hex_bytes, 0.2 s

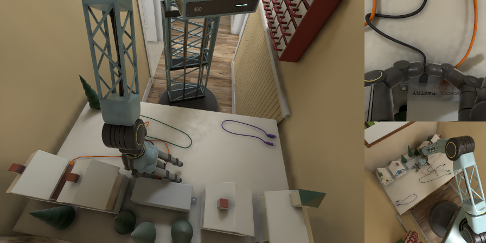R -113 657 197, 9 100 -5, 99 -9 -7, 1, tips 0 -14 157, 30 118 163, 0 10 159, -30 117 163. Base. Camera 676, 2 84 54, 100 -2 0

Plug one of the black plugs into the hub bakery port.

7F88057F6800800800FEB80080080080080C7F68008008008008117F1800800800
